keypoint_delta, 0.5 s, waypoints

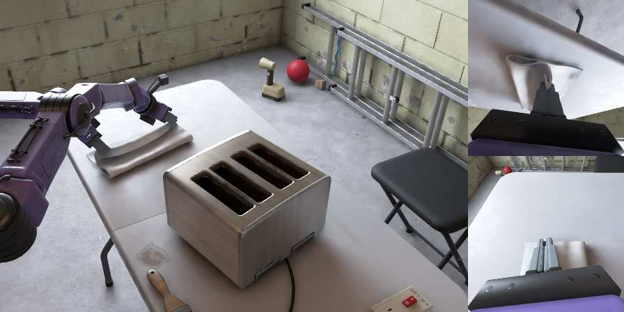R -193 840 1357, 44 71 55, 78 0 -63, 4. L -370 841 1197, 38 87 33, -66 0 75, 4. Camera 892, 0 59 81, 100 0 0

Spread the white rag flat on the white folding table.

R501500500504501498497501504 L500500500503500496498500503
